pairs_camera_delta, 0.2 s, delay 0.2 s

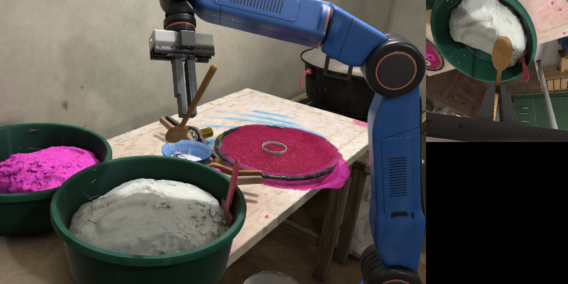R -52 -63 942, 10 97 -23, 93 -1 36, 10. Camera 656, 7 -91 -42

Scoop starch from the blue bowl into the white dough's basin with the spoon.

position x=+18 y=-9 z=+109 rotation rx=+16.5 ry=-2.4 rz=+7.0 grip=-10
